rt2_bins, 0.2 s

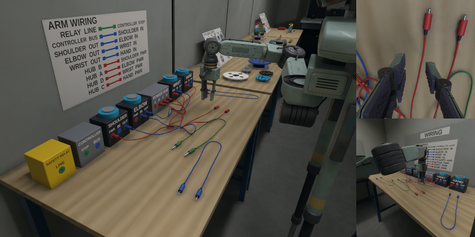R 632 -204 87, 0 0 -100, -99 13 0, 30. Base. Camera 238 873 547, 41 -79 -46, -88 -47 0

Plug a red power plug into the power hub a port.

0 114 105 120 128 128 115 192 128 128 128
